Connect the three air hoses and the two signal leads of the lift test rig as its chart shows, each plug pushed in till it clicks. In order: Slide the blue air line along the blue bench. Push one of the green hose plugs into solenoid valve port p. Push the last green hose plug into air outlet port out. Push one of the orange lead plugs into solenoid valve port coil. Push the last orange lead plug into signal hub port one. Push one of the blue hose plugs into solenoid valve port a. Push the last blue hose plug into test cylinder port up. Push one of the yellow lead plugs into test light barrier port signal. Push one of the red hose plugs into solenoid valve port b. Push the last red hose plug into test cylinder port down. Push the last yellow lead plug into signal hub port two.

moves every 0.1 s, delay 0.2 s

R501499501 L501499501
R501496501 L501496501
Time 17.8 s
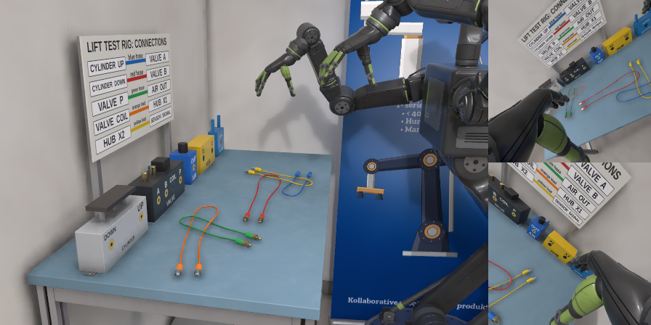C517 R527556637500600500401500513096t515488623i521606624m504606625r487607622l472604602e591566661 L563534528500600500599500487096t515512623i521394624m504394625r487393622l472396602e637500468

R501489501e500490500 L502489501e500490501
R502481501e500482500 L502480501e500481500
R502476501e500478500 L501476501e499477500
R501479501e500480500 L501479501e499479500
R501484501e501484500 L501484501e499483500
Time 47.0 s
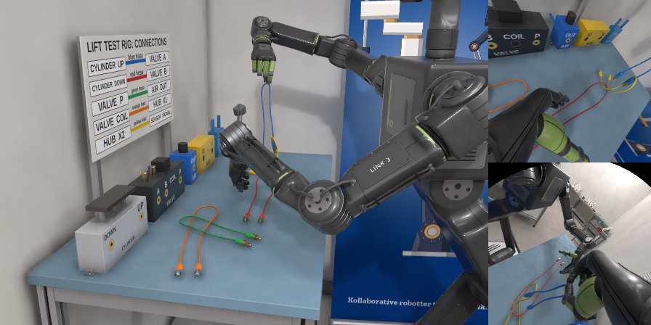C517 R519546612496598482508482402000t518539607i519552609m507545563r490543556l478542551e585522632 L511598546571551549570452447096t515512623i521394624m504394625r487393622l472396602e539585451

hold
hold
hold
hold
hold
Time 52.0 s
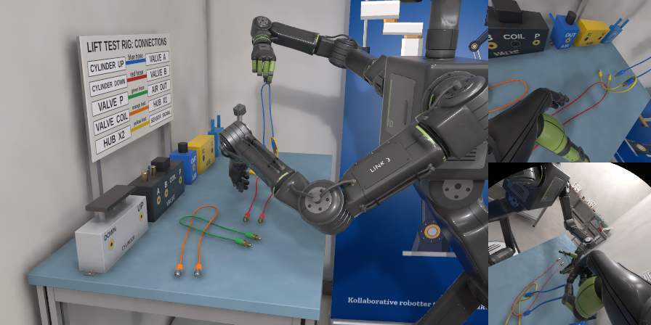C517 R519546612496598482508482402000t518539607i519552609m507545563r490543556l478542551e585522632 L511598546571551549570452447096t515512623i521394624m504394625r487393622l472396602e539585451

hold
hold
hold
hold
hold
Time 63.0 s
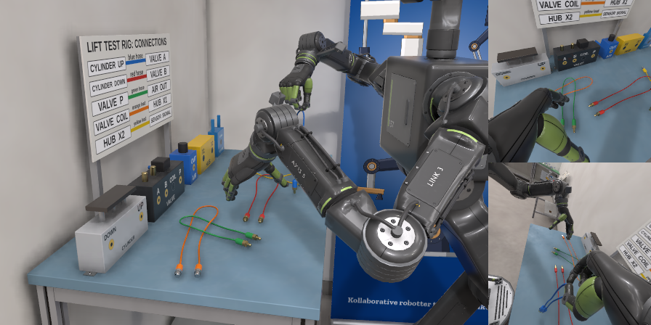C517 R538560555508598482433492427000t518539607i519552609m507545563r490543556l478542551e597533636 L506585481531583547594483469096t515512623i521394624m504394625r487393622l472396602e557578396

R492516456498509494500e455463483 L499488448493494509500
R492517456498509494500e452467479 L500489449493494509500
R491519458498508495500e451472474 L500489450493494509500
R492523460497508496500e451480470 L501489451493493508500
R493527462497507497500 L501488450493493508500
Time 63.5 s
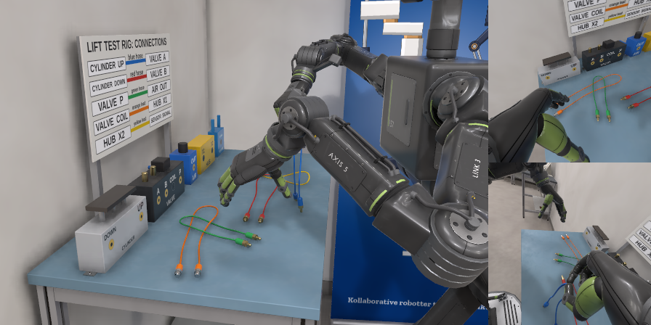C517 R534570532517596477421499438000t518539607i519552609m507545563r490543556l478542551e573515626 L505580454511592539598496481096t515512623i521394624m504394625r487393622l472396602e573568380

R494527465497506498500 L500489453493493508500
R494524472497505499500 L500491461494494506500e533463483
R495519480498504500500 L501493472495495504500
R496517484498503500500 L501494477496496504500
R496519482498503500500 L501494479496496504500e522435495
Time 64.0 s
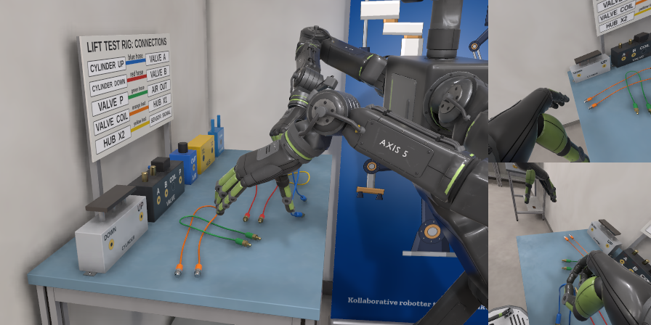C517 R531582514520594471416501446000t518539607i519552609m507545563r490543556l478542551e554514614 L504575431495596529599507492096t515512623i521394624m504394625r487393622l472396602e589553370

R495524476498504500500 L501494480496497503500e518429501
R494530471498505499500 L500494481497497503500e514449504
R493531470497504499500 L500497490498498502500
R494532472497503500500 L501498497
R496532474498503500500e483534473 Le501500500
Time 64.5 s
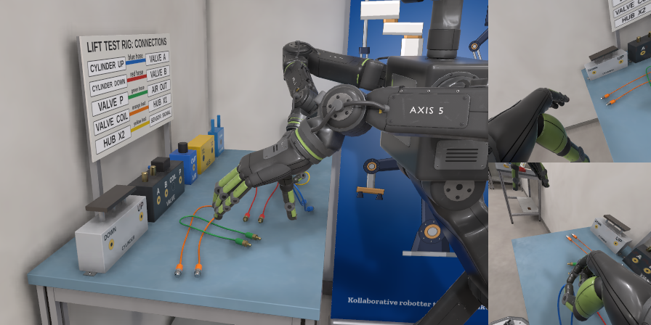C517 R527596500519592466412501452000t518539607i519552609m507545563r490543556l478542551e537530600 L503573418487597521599513498096t515512623i521394624m504394625r487393622l472396602e600523369

R496531475498503500500
R496531476 L502499502
R496530477499501500500
R496526481499501500500
R497521485e497519482
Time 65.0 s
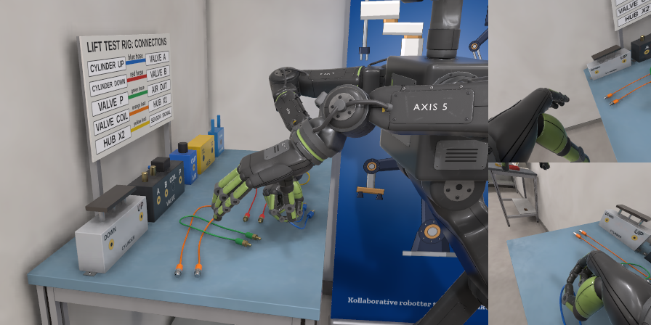C517 R524612486518591463410500456000t518539608i519552609m507545563r490543556l478542551e531545588 L503573418487597521599514499096t515512623i521394624m504394625r487393622l472396602e600523369

R498516489e498513486
R499512492e499511489
Re500506495
R501501500
hold
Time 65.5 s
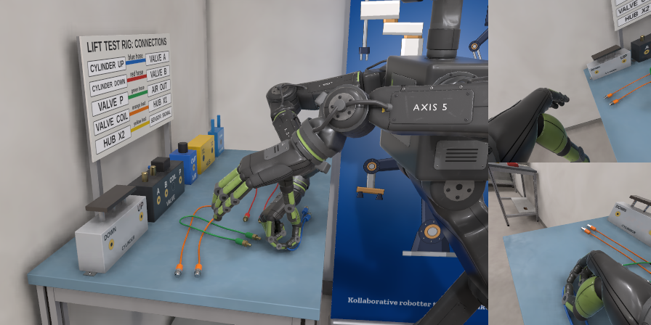C517 R522623478518591462410500456000t518539608i519552609m507545563r490543556l478542551e529554580 L503573418487597521599514499096t515512623i521394624m504394625r487393622l472396602e600523369

hold
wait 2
R500499502 L501498502
R500499503 L501498503
hold
hold
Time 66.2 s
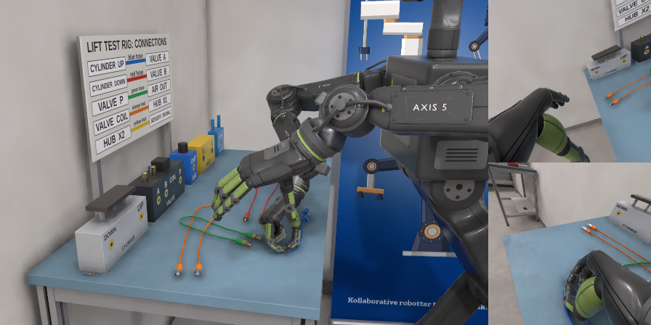C517 R522624478518591462410500457000t518539607i519552609m507545563r490543556l478542551e530555580 L503573418487597521599514499096t515512623i521394624m504394625r487393622l472396602e600523369

hold
Rt500507496i501494496l500500501
Rt500499498i500502498m500500502r500498504l501498502
Rt499490499i498513499m499499507r500496505l500499504
Rt499486499i498516499m499499510r500498508l500498505
Ri498514500r500499506l500499504
Rm500500505
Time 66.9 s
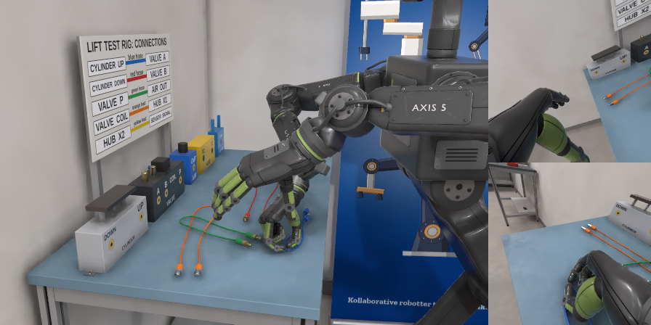C517 R522624478518591462410500457002t517535606i518559608m506544567r490540560l478540554e530555580 L503573418487597521599514499096t515512623i521394624m504394625r487393622l472396602e600524369

Rr500500502l501500502
hold
Rr500500501l501500502
hold
R500496502
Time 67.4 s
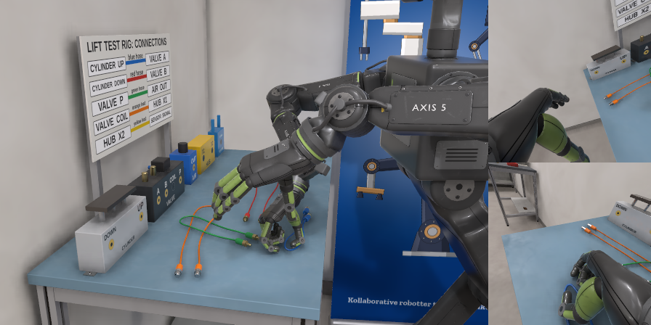C517 R522624478518591462410500457016t517525606i517569607m506544574r490540566l479539558e530555580 L503573418487597521599514499096t515512623i521394624m504394625r487393622l472396602e600524369

R499490505l500500501
R498482508
R497475511e499477510
R495472513e500473512
R495470513e501470513
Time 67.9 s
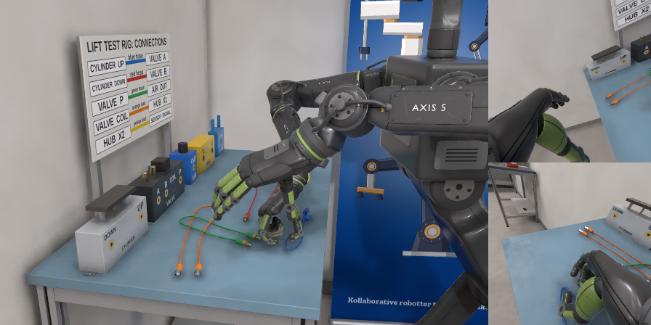C517 R521617481518591462410500457016t517525606i517569607m506544574r490540566l479539559e530549583 L503573418487597521599514499096t515512623i521394624m504394625r487393622l472396602e600524369

R495472512
R496478510
R498485507
R500493504
hold
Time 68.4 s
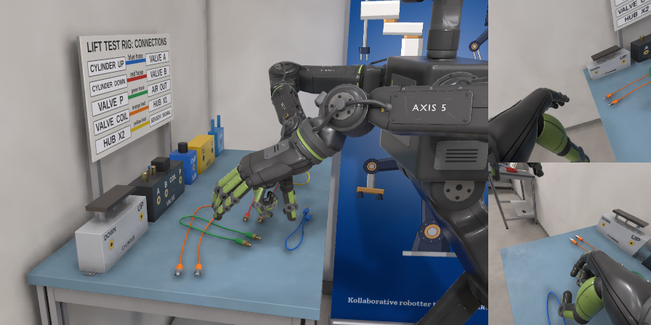C517 R518605486518591462410500457016t517525606i517569607m506544574r490540566l479539559e531538588 L503573418487597521599514499096t515512623i521394624m504394625r487393622l472396602e600524369

hold
R495499504500497500500t501504500i501496500
R489500507500494500500t500503499i500497499m500500499
R482500512500490500500t500504500i500496500m500499500
R478500515500486500500t500504499i500496499m500500499r500500499l500500499e501466495
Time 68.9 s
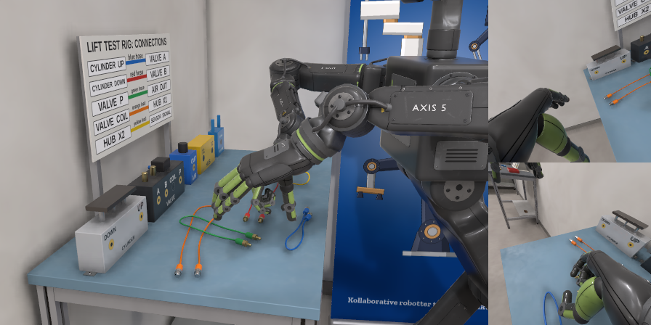C517 R516605488520591463412500453012t517528606i518567607m506544574r490540566l479539559e531535590 L503573418487597521599514499096t515512623i521394624m504394625r487393622l472396602e600524369

R477500515500486499500t500501501i500498501m500500501r500501500l500499500e499453481
R477499512499488500500t501502499i501496499m500500499r500500499l500500499e499441461
R477497511498490502500t500498500i500500501m500500501r500500501l500500501e501442447
R482496509499492502500t500499500i500501500e501467464 L502498500
R491500509501493499500e499494489
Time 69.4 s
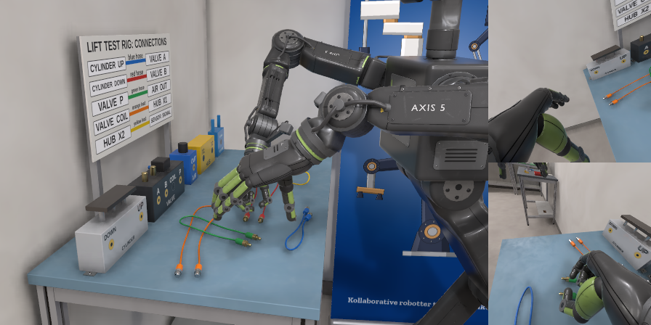C517 R505605494527590467424499435007t518531606i518563607m506543573r490540565l478539559e531516582 L503573418487597521599514499096t515512623i521394624m504394625r487393622l472396602e600524369

R493502509501495499500e498506501
R492502508500495500500e498506500
R493501506500495500500e497506498
R494503505500494500500e496508497
R495513503500491500500e493518497
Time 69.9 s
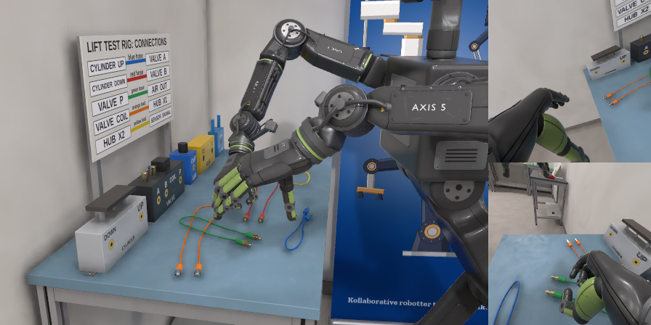C517 R498606499531591471433500426009t517529606i518565608m506543574r490540566l478539560e531510574 L503573419487597521599514499096t515512623i521394624m504394625r487393622l472396602e600523369

R498523501500489500500e491528497
R503524499500492500500e492528499
R506518498500496500500
R504508499
R503502500
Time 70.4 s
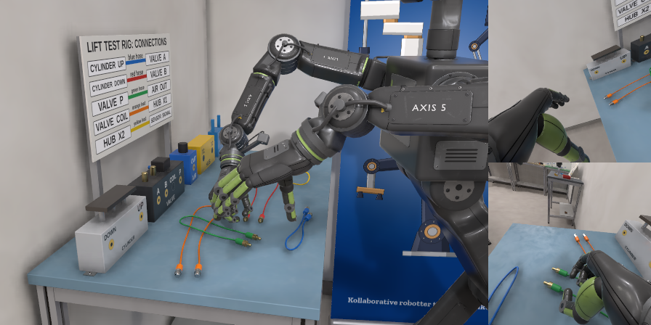C517 R498616499535591476444500417009t517529606i518565608m506543574r490540566l478539560e528521573 L503573418487597521599514499096t515512623i521394624m504394625r487393622l472396602e600523369

hold
hold
R506504499500502500500
R510510497500504500500
R512514495499504500500
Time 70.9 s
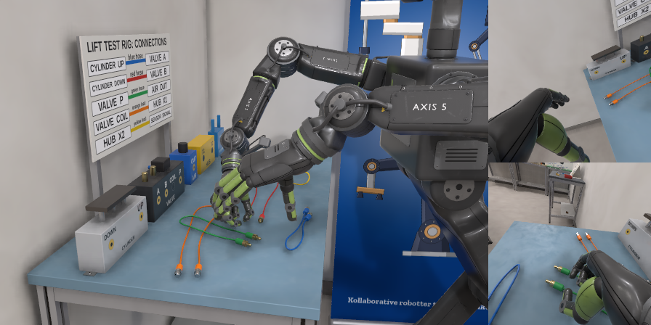C517 R499617498535591476443500418009t517529606i518565608m506543574r490540566l478539560e527522573 L503573418487597521599514499096t515512623i521394624m504394625r487393622l472396602e600523369

R511515496499504500500
R508515498
R504513499
R501507500
R501503501t500500501
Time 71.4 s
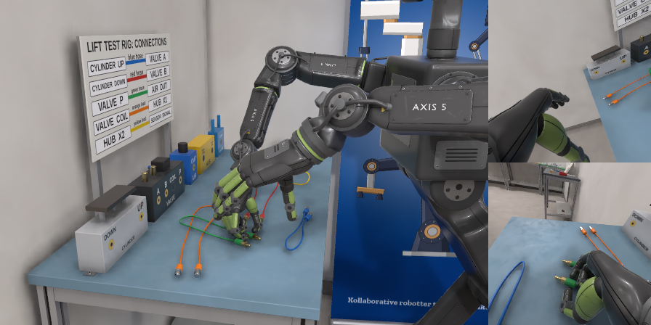C517 R503625496534590474439500421009t518530606i518564607m506543574r490540566l478539560e527529575 L503573418487597521599514499096t515512623i521394624m504394625r487393622l472396602e600523369

hold
Ri499501501
Rt499504501i500496501
hold
R501503502t499504501
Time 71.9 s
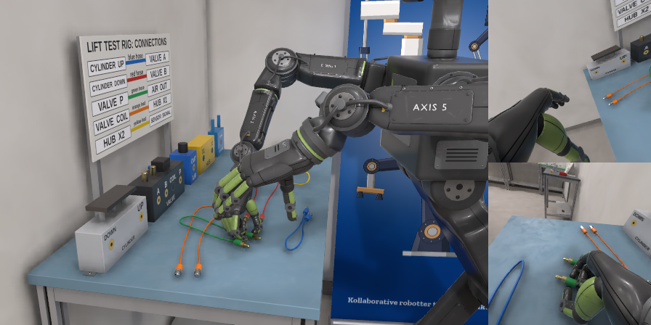C517 R503625496534590474439500421008t518530606i518564607m506543574r490540566l478539560e527529575 L503573418487597521599514499096t515512623i521394624m504394625r487393622l472396602e600523369

Rt499503500i500495500
hold
Rt499498500i500499500
R502503502t499501499i500497499m500500499r500500499l501500499
R502498502t500504498i501495498m500500497r500500497l501500497
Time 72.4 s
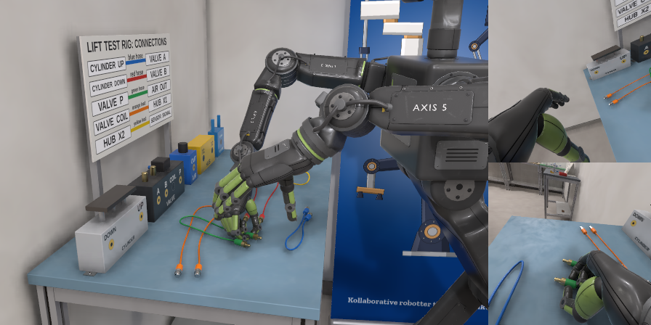C517 R503625496534590473439499421003t518534606i518559608m506543574r490540566l478539560e527529575 L503573418487597521599514499096t515512623i521394624m504394625r487393622l472396602e600524369

R502492502
R502486501m500500497r500500497l501500497
R502483501t500502499i501497499m500500497r500500497l501500497
R501484501t500502500i500498500m500500497r500500497
R501486501i500498499m500500497l500501498
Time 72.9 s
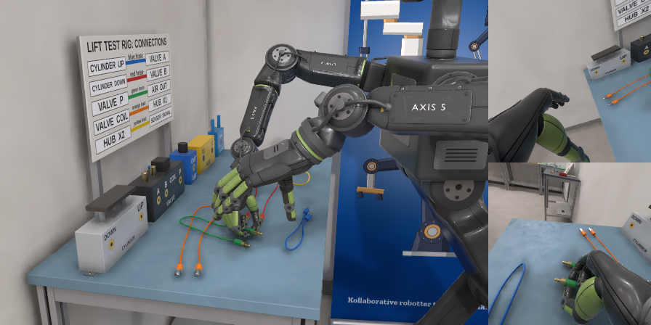C517 R503620496534590474439500421002t518534606i519558607m506543570r490540562l479539556e527525575 L503573418487597521599514499096t515512623i521394624m504394625r487393622l472396602e600523369

R501491501m500501498r500501499
hold
hold
hold
Rt500505497i501496498m500500501
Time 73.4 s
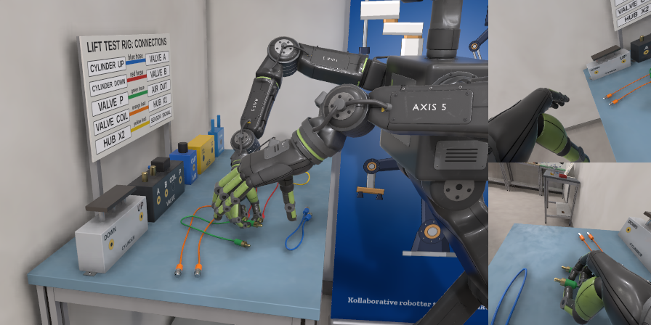C517 R503617496534590474439500421003t518533607i518559608m506544567r490541560l479540554e528521575 L503573418487597521599514499096t515512623i521394624m504394625r487393622l472396602e600523369

Rt500508496i501493497m500500499r499501499
R500497503501503500500t501510495i502491496m500500498r500501498l500501499
R499494506502508500500m500500497r500501497l500501498
R498490510502512499500m500500497
R496487513502515498500m500501498r500501498l500501498
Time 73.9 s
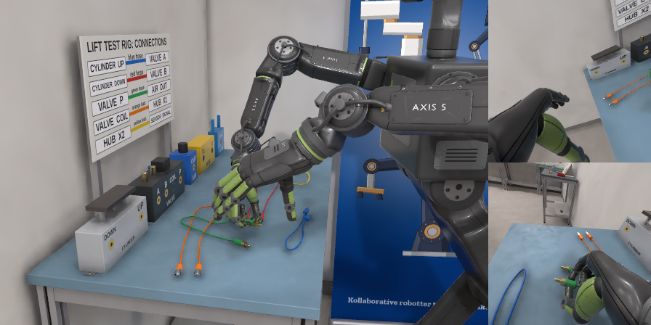C517 R503616497533591474436501423002t518534606i519558607m506544566r490541559l479541553e528521575 L503573418487597521599514499096t515512623i521394624m504394625r487393622l472396602e600523369

R495486514503517497500
R496487513503517497500
R497488512502516498500m500500499r499501499
R496488510502515498500
R496489511502515497500e506488503
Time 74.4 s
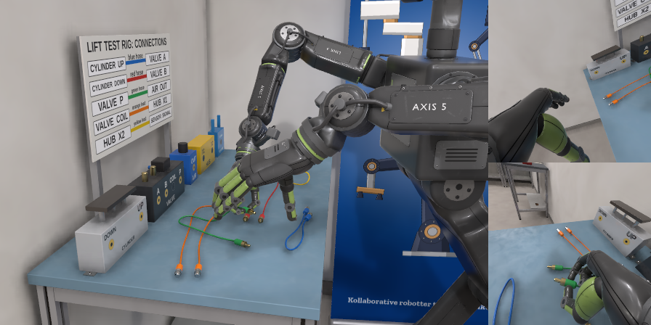C517 R500610503528591468415507447002t518534606i519558607m506545563r490542557l478542551e532510578 L503573418487597521599514499096t515512623i521394624m504394625r487393622l472396602e600523369

R496490514502516497500
R496492516502517496500
R495493516502517496500
R494496517501517496500e504498509
R494497517501518497500e503506515
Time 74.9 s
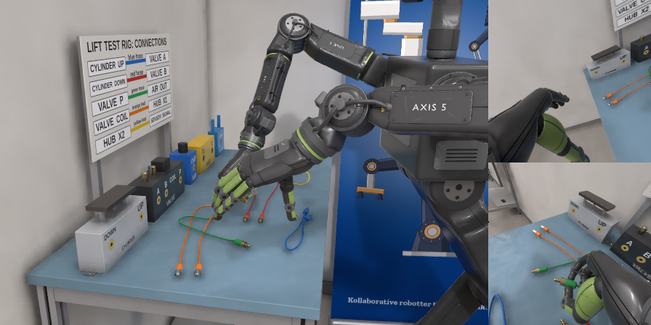C517 R497605509524590464405514472002t518534606i519558607m506545563r490543556l478542551e535506581 L503573418487597521599514499096t515512623i521394624m504394625r487393622l472396602e600523369

R494499518501518496500e503509517
R494499519501518496500e503510517
R494500518500518496500e503511517
R494499518500518496500e503513517
R494499519500518496500e503513516
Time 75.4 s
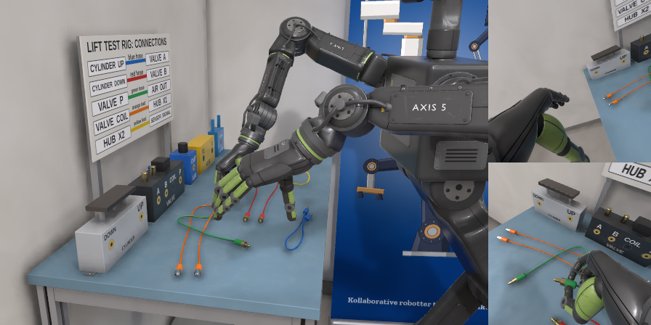C517 R493605518517589459402521505002t518534606i519558607m506545563r490543556l478542551e537508589 L503573418487597521599514499096t515512623i521394624m504394625r487393622l472396602e600524369

R494499518500518496500e503513515
R493499518499517497500e503514513
R494500518499517497500e504515514
R494499518499518496500e504515514
R494499518498518496500e503515511
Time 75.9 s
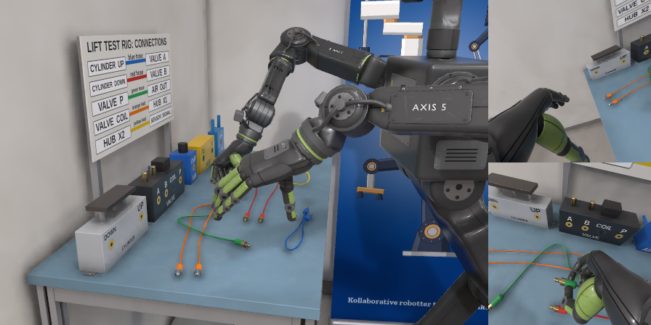C517 R489605528508588453412529539002t518534606i519558607m506545563r490543556l478542551e540516599 L503573418487597521599514499096t515512623i521394624m504394625r487393622l472396602e600523369

R493499518498518497500e503514510
R493499518498518497500e503513509
R493499518498518497500
R494500518498518497500
R494499517497518497500
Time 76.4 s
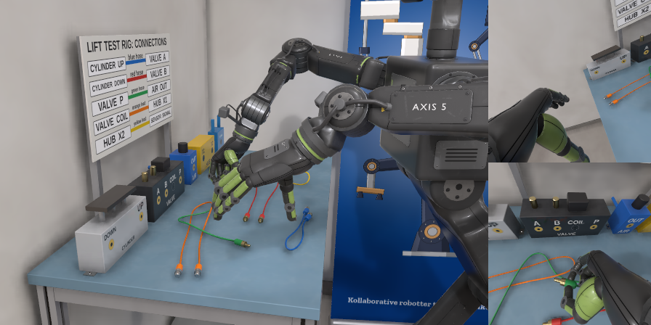C517 R485605537498586449430535562002t518534606i519558607m506545563r490543556l478542551e541522604 L503573418487597521599514499096t515512623i521394624m504394625r487393622l472396602e600523369

R494499517497518497500
R494500518497518498500
R493500518497518498500
R493501518497518498500e501500501
R493502517497518498500
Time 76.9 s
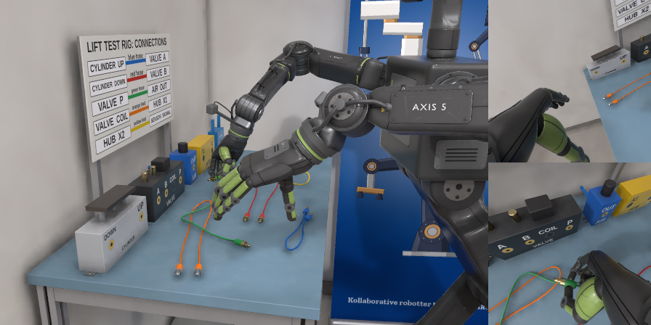C517 R480605546483583447459543581002t518534606i519558607m506545563r490543556l478542551e543525606 L503573418487597521599514499096t515512623i521394624m504394625r487393622l472396602e600523369

R494503516496517498500
R494505516496518499500
R494507516496518499500
R495508516496518499500
R494508516496518500500
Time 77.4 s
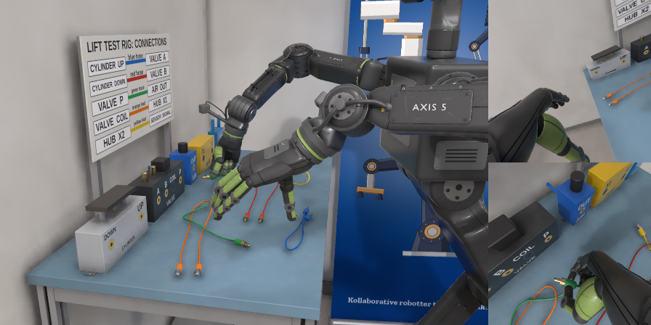C517 R476607554470581449486549586002t518534606i519558607m506545563r490543556l478542551e543526607 L503573418487597521599514499096t515512623i521394624m504394625r487393622l472396602e600523369

R494507516496517500500t502510495e500513502
R491507515497516500500e499515501
R485506513497515500500e495510495
R480505510497513501500
R479505507498510501500
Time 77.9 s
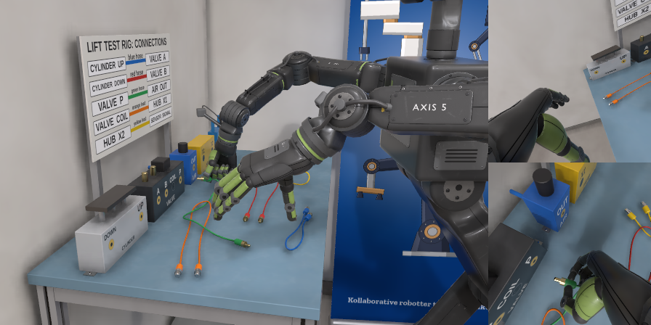C517 R469612563454577457516555582002t519535606i519558608m506545563r490543556l478542551e542533607 L503573418487597521599514499096t515512623i521394624m504394625r487393622l472396602e600523369

R483503504498507501500
R492501502499504500500
hold
hold
hold
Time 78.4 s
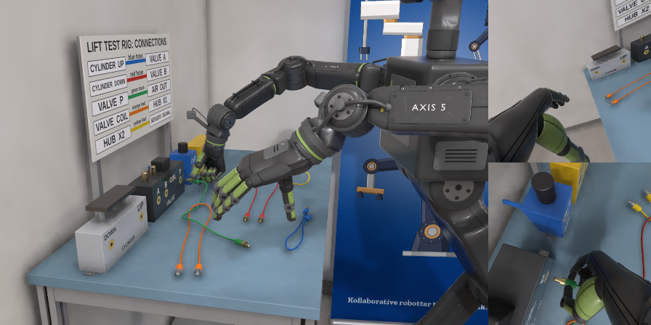C517 R462614565449576460525557578002t519535606i519558608m506545563r490543556l478542551e539535603 L503573418487597521599514499096t515512623i521394624m504394625r487393622l472396602e600523369

hold
R498499501500499499500
R495499501499499498500
R494499501
R495499502
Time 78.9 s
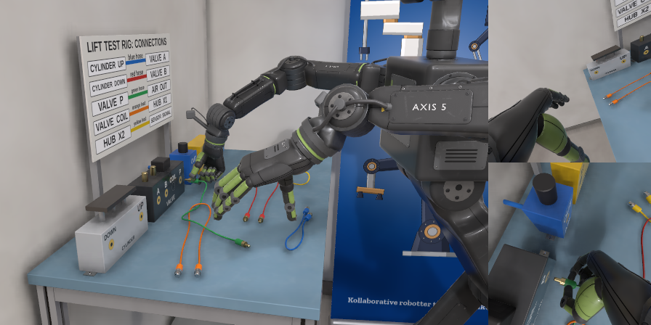C517 R461613566450577459525557578002t519535606i519558608m506545563r490543556l478542551e539536602 L503573418487597521599514499096t515512623i521394624m504394625r487393622l472396602e600523369

R495499502
R496499502500500500500
R496499502
R497499502
hold
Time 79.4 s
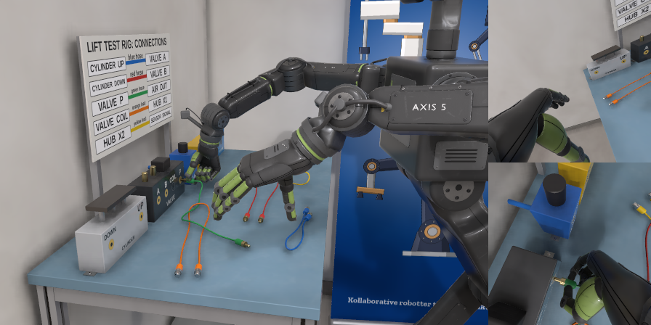C517 R458614566451577459525557578002t519535606i519558608m506545563r490543556l478542551e538536601 L503573418487597521599514499096t515512623i521394624m504394625r487393622l472396602e600523369

hold
Rt502512493i501490495
Rt502510495i501492497
R500499501t502513493i501489495
R498499501t502515491i502487493
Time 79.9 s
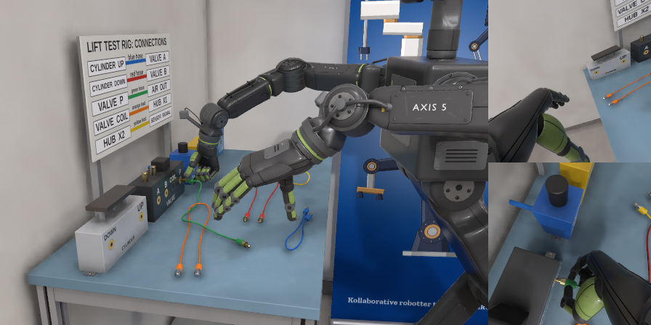C517 R458614566451577459525557578002t518535606i519558608m506545563r490543556l478542551e537537600 L503573418487597521599514499096t515512623i521394624m504394625r487393622l472396602e600524369

R496499502t502517490i502485492
R494499503t503519488i503484490
R493499503t504520487i504482489
R493499503t504520487
R492499503
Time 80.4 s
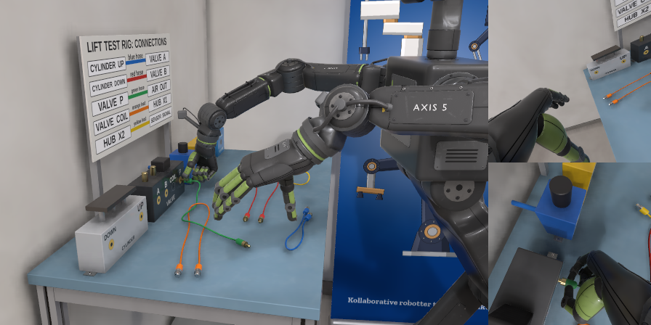C517 R456614567451577459525557578001t517535606i520558608m506545563r490543556l478542551e537537599 L503573418487597521599514499096t515512623i521394624m504394625r487393622l472396602e600524369

R491500504
R491500504
hold
hold
R496500502
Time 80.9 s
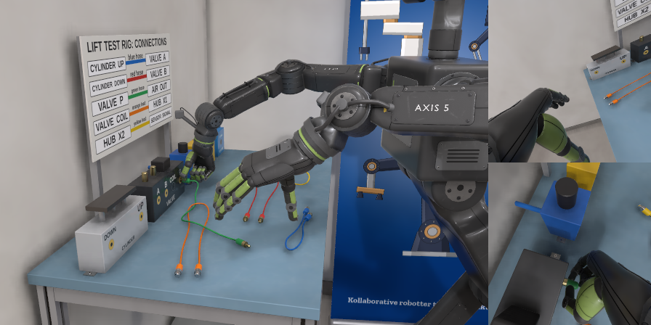C517 R454613567451577459525557578001t516536605i518558608m506545563r490543556l478542551e535538598 L504573418487597521599514499096t515512623i521394624m504394625r487393622l472396602e600524369

R499499502
R501500501
R503500501
Re500497500
hold
hold
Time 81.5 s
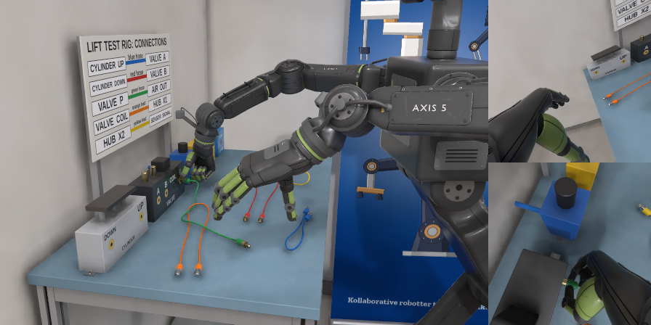C517 R455614567451577459525557578001t517535606i518557608m506545563r490543556l478542551e536537599 L503573418487597521599514499096t515512623i521394624m504394625r487393622l472396602e600524369

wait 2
Rt504516491i503487493
Rt501506497i501495498
Rt500499500i500501500
Rt500497500i500503500
Rt500495500i499505499
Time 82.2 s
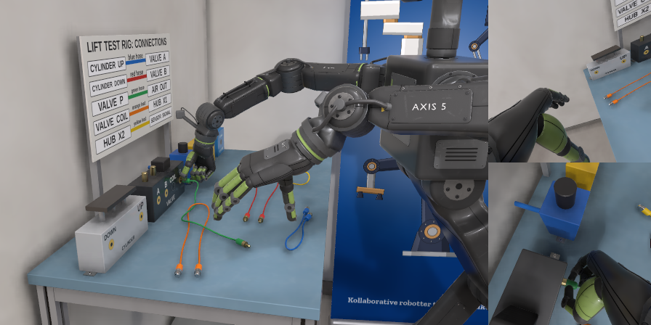C517 R455613567451577459525557578002t517535606i518558608m506545563r490543556l478542551e536537599 L503573418487597521599514499096t515512623i521394624m504394625r487393622l472396602e600523369

Rt500493500i499508499m500499505r500498503l501498502
R501499500t500493501i499506500m500499506r500497504l500499503
Rt501498500i500503500m500500506r500498507l501498506
Rm500500506l500499503
Rt500502500m500500505r500500504l501498503
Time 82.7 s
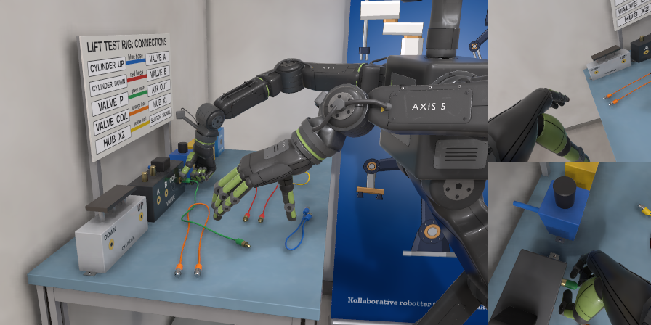C517 R455614567451577459525557578014t517526607i517566607m506544568r490540561l478540554e536537598 L503573418487597521599514499096t515512623i521394624m504394625r487393622l472396602e600523369

R502498501m500499504l500499503
R505492504r500500502
R510485508m500500501r500500502
R516480512501500499500m500500501
R520477512503500499500
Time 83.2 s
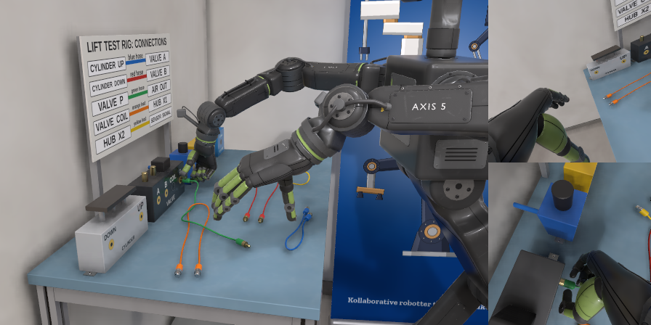C517 R457611568451577459525557578012t517528607i518566607m506543574r490540565l478539559e538535601 L503573418487597521599514499096t515512623i521394624m504394625r487393622l472396602e600523369

R520479510503500499500
R517483508503500499500
R511490505
hold
hold
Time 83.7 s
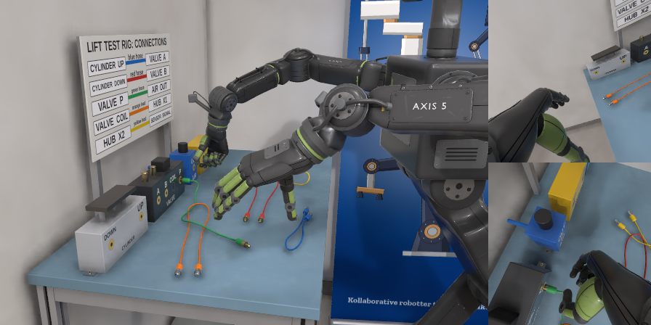C517 R466602573452580463526553581011t517528607i518566607m506543574r490540566l478539559e544529608 L503573418487597521599514499096t515512623i521394624m504394625r487393622l472396602e600523369

hold
hold
R502499496501496500500e498497497
R504499491502492500500t500503499i500497499m500500499r500500499e497497496
R505499486503488500500t501500500i499500500m499500500r501500500e497498496
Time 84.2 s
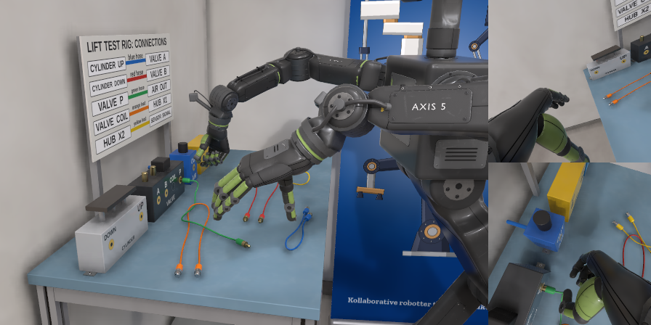C517 R466602572453580463525553581011t517528607i518566607m506543574r490540566l478539559e543529608 L503573418487597521599514499096t515512623i521394624m504394625r487393622l472396602e600523369

R506499483503485500500t500503499i500497499m500500499r500500499e498498497
R507500480503482500500t500499500i500500501m500500501r500500501e497498496
R507500480504481500500t500503499i500497499m500500499r500500499e497498496
R507500479504481501500t500499501i500500501m500500501r500500501e496499495
R506500479504481501500e497499496
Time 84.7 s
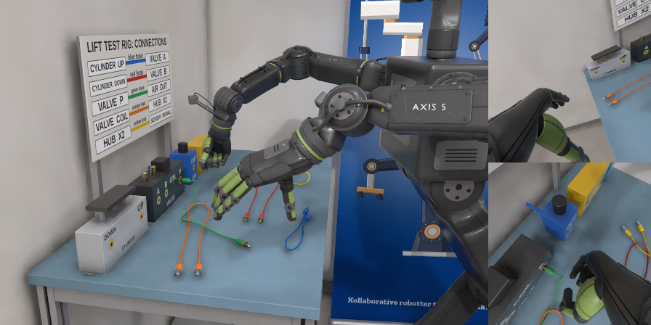C517 R469602563464582456504548588009t517530606i518564607m506543574r490540566l478539559e543528607 L503573418487597521599514499096t515512623i521394624m504394625r487393622l472396602e600523369

R506500480503482501500i500501501e497497495
R506500479503482502500e497497495
R507500479503482502500
R507499479503481502500
R507500480503481502500
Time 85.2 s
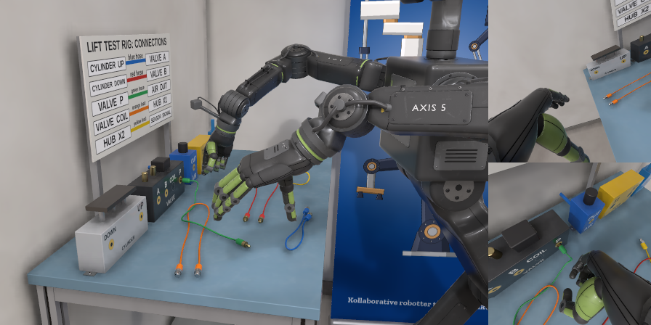C517 R472603550479585452469541586009t517529607i518564608m506543574r490540566l478539559e541526604 L503573418487597521599514499096t515512623i521394624m504394625r487393622l472396602e600523369

R507500480503482503500
R508499479503482503500
R508499480503482503500
R507500480502481503500e497497495
R506500480502481503500
